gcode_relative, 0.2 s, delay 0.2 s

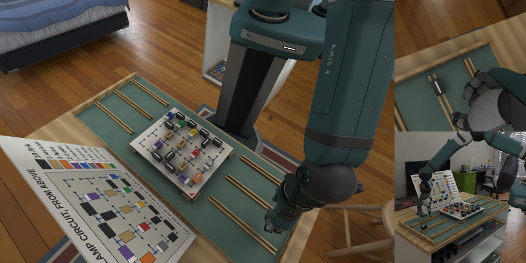R 564 223 98, -60 -8 -80, 79 11 -60, 13, tips 15 48 121, 23 75 98, 5 78 104. Base. Camera 785 68 599, -53 -20 -83, -43 90 5

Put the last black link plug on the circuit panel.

G91 G1 X-2.4 Y13.7 Z-0.1 A0.0 B0.1 C-5.1 S13.2
